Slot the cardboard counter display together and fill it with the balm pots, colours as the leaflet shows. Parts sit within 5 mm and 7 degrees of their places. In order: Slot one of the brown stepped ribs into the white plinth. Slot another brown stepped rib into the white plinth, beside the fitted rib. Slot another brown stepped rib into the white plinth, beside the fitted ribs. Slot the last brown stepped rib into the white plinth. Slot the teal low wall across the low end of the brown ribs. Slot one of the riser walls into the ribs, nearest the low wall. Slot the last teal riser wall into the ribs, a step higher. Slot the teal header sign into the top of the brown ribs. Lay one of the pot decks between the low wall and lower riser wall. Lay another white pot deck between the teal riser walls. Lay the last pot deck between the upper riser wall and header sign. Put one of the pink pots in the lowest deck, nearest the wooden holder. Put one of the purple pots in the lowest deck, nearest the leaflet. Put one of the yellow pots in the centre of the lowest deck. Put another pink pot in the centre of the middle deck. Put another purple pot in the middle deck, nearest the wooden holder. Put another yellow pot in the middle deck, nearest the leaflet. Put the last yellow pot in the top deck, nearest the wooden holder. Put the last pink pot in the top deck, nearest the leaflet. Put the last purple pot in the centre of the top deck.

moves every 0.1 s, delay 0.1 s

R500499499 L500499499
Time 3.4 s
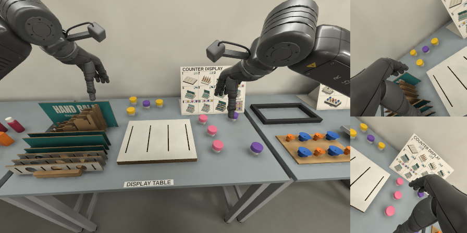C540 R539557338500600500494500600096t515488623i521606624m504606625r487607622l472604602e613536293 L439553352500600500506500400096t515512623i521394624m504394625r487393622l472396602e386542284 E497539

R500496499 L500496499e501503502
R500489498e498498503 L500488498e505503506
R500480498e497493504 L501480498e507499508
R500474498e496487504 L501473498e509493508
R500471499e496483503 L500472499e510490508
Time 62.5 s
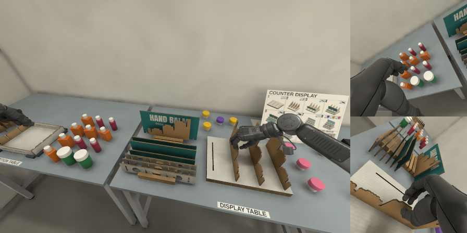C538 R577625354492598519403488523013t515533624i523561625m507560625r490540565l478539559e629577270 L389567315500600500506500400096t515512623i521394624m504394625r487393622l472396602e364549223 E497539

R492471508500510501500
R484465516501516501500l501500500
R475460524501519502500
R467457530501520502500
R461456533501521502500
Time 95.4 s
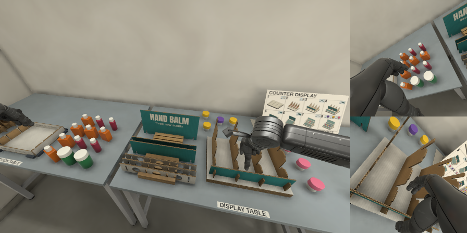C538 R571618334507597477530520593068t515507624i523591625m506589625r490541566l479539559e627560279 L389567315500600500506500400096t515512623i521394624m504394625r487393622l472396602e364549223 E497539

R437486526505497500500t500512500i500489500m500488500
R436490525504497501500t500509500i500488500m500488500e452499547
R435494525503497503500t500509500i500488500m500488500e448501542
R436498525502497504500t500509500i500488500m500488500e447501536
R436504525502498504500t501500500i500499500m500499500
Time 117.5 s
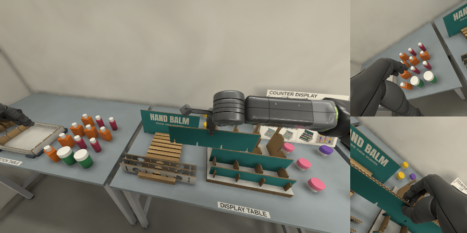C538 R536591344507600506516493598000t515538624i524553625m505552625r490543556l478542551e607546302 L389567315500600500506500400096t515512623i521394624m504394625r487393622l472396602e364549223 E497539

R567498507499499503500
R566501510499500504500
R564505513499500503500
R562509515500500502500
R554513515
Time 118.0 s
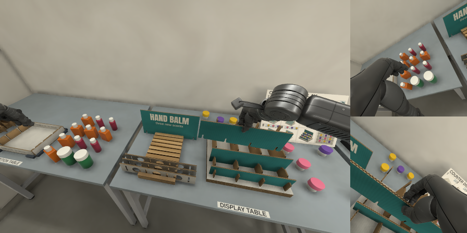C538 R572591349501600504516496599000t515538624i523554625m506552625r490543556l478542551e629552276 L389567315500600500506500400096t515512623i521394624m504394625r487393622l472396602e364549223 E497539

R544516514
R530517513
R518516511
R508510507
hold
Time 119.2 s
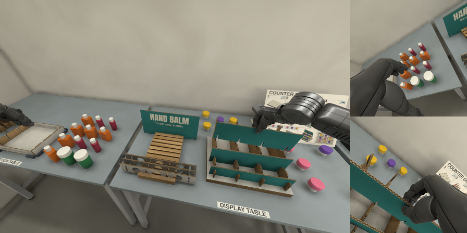C538 R590600356501600505516495599000t515538624i523554625m506552625r490543556l478542551e634555266 L389567315500600500506500400096t515512623i521394624m504394625r487393622l472396602e364549223 E497539

hold
hold
R500500501
R500501502
R501503503499499500500
R501504504
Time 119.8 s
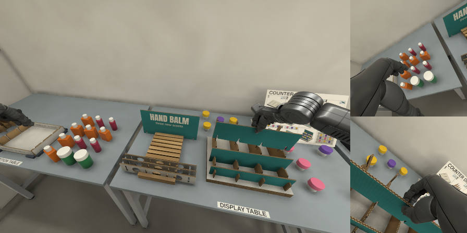C538 R589600356500600505516495599000t515538624i523554625m506552625r490543556l478542551e633555267 L389567315500600500506500400096t515512623i521394624m504394625r487393622l472396602e364549223 E497539

R501504505
R500504505500499500500
R501504504
R501504504500499499500
R501504504
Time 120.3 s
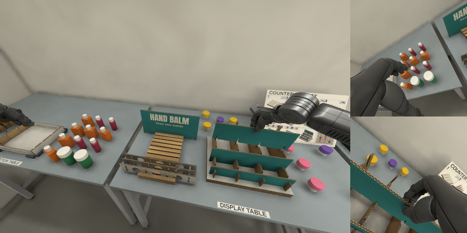C538 R590602359501600504514496599000t515538624i523554625m506552625r490543556l478542551e633556268 L389567315500600500506500400096t515512623i521394624m504394625r487393622l472396602e364549223 E497539

R500504504499499500500e499497504
R501503504499499500500
R501503505500499500500
R501505503
R500505501
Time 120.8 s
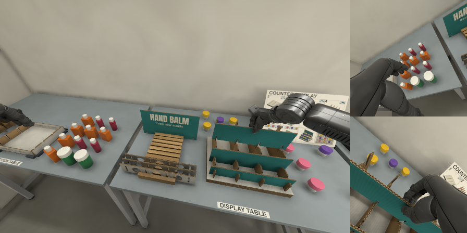C538 R590605361501600503513497599000t515538624i523554625m506552625r490543556l478542551e632555270 L389568315500600500506500400096t515512623i521394624m504394625r487393622l472396602e364549223 E497539

R500505500
R500505500t500513495i499494498
R500505500
R500505500
R500506500
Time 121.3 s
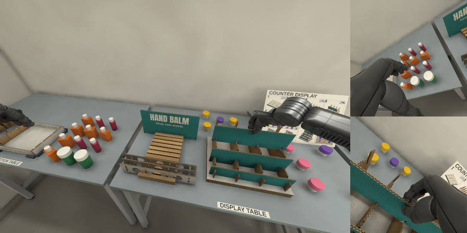C538 R590608361501600503513497599000t515538624i524553625m506552625r490543556l478542551e632556270 L389568315500600500506500400096t515512623i521394624m504394625r487393622l472396602e364549223 E497539

R500506500
R500506500
R501505500
R501505500
R501505500
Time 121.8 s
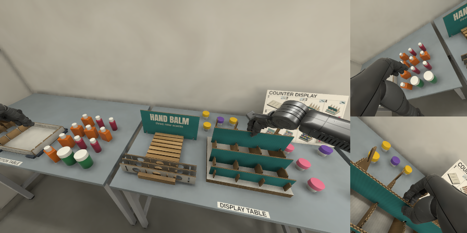C538 R590611361501600503513497599000t515538624i524553625m506552625r490543556l478542551e632557270 L389568315500600500506500400096t515512623i521394624m504394625r487393622l472396602e364549223 E497539

R500506500
R500506500
R500506500
R500505500
R500505500
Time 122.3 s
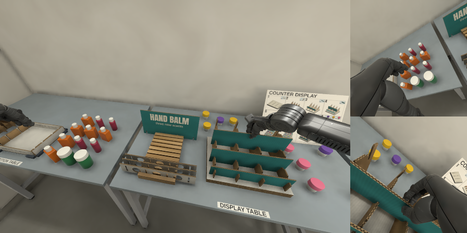C538 R590614361501600503513497599000t515538624i524553625m506552625r490543556l478542551e632558270 L389568315500600500506500400096t515512623i521394624m504394625r487393622l472396602e364549223 E497539

R500505500
R500506500
R500506500
R501505500
R501503500
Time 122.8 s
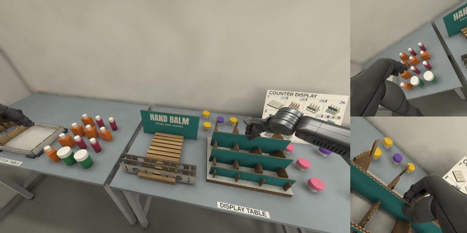C538 R590617361501600503513497599000t515538624i524553625m506552625r490543556l478542551e632559271 L389568315500600500506500400096t515512623i521394624m504394625r487393622l472396602e364549223 E497539

hold
R500500499
hold
hold
hold
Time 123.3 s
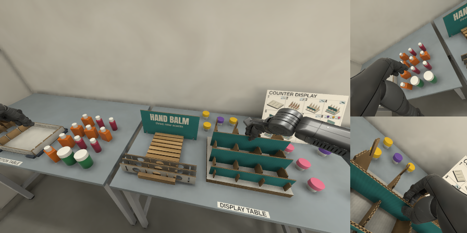C538 R590618361501600503513497599000t515538624i524553625m506552625r490543556l478542551e632559271 L389568315500600500506500400096t515512623i521394624m504394625r487393622l472396602e364549223 E497539

Rt500511496i499495498m500493496
Rt500504499i499498499m500497499
Rt500499500i500501500m500501500
Rt500499500
Rt500499500i500502500m500502500
Rt500498500i500503500m500502500
Rt500496500i500504500m500504500
Rt500497500i500504500m500504500r500499501l500500501
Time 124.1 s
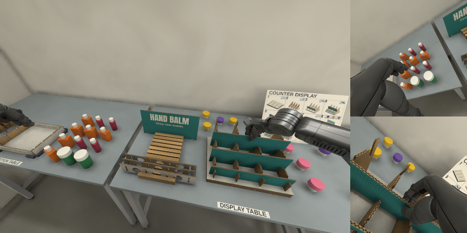C538 R590618361501600503513497599005t515535624i523556625m506554625r490543556l478542551e632559271 L389568315500600500506500400096t515512623i521394624m504394625r487393622l472396602e364549223 E497539

Rt500499500i500503500m500505500r500498504l501498503
Rr500499503l501497504
Rr500499506l500499504
R500495500l500500502
R500489500i500501500r500500504l500500502
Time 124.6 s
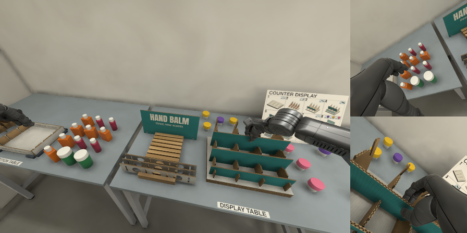C538 R590618361501600503513497599013t515533624i523560625m506560625r490541560l478540555e632559271 L389568315500600500506500400096t515512623i521394624m504394625r487393622l472396602e364549223 E497539

R501482501r500500502
R499478501t500498500i500502500m500502500r500500502l501500502
R487477506
R472477513499501501500m500502500l501500502
R457480521499501502500r500499501e480494538
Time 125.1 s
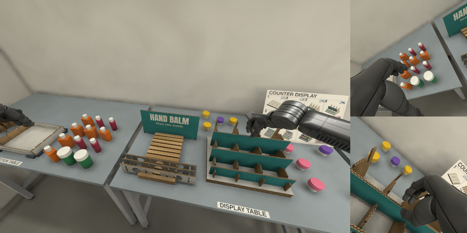C538 R589611361501600503513496599015t515532624i523562625m506561625r490541565l478540558e631557272 L389568315500600500506500400096t515512623i521394624m504394625r487393622l472396602e364549223 E497539

R447483525500501502500e474494543
R441486526500501502500l500499501e468494546
R439488526500501502500e462496547
R440491525500501502500e459496544
R439493524500501502500e455496541
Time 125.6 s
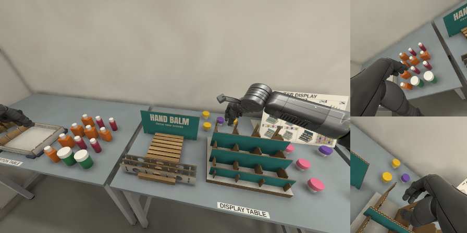C538 R562602373498600502515498599017t515531624i523562625m506563625r490540566l479539560e618555293 L389568315500600500506500400096t515512623i521394624m504394625r487393622l472396602e364549222 E497539

R439495523500501503500
R438496524500501503500
R438499523501501503500
R438501522501501503500
R439503522501501504500e443503521
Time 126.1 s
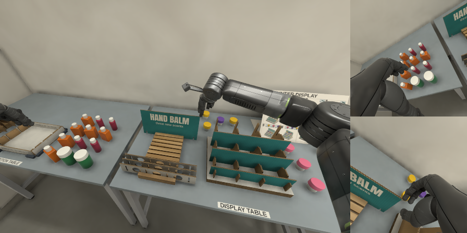C538 R530599386493600502516499599017t515531624i523562625m506563625r490540566l478539560e593554311 L389568315500600500506500400096t515512623i521394624m504394625r487393622l472396602e364549222 E497539

R440505521501501504500e439502518
R444507519501501504500e442502512
R451510516501501503500
R464512512501501503500
R474515508
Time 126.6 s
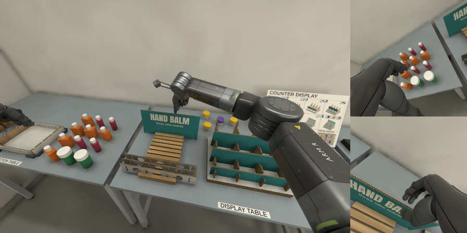C538 R503602395488599502518501598017t515531624i523562625m506563625r490540566l478539560e564556319 L389568315500600500506500400096t515512623i521394624m504394625r487393622l472396602e365549222 E497539

R488510504
R496504501
hold
hold
hold
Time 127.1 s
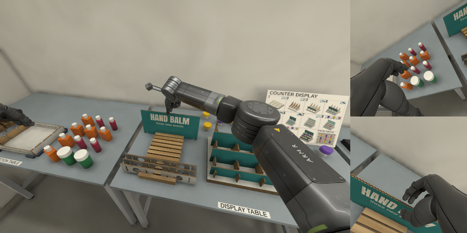C538 R493607399486599502519500598017t515531624i523562625m506563625r490540566l478539560e555559319 L389568315500600500506500400096t515512623i521394624m504394625r487393622l472396602e365549222 E497539

hold
hold
R502498499
hold
R502498498
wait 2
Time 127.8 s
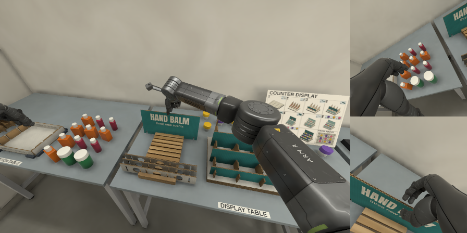C538 R493607399486599502519500598017t515531624i523562625m506563625r490540566l478539560e555558319 L389568315500600500506500400096t515512623i521394624m504394625r487393622l472396602e365549222 E497539

hold
R502503503500500501500
R502508505
R502513503
R501514499
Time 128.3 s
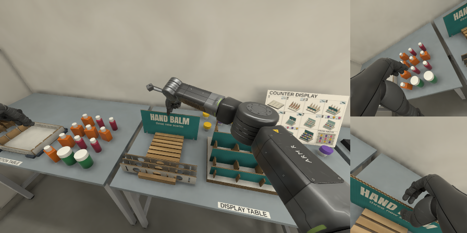C538 R493609400485599502519501598017t515531624i523562625m506563625r490540566l478539560e555559319 L389568315500600500506500400096t515512623i521394624m504394625r487393622l472396602e365549223 E497539

R501512497
R501509497
hold
R501501498
R501499499
